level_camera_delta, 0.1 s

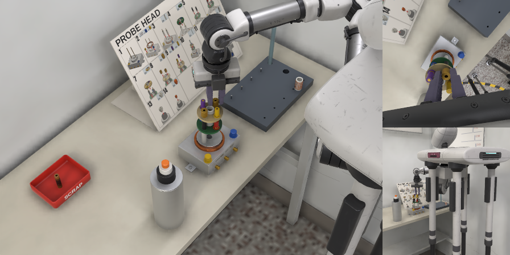R 48 1069 1022, 0 100 0, 99 0 14, 17. Base. Camera 1258, -1 76 65, 100 1 0

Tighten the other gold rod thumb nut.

R500500500500494500495 B500500500
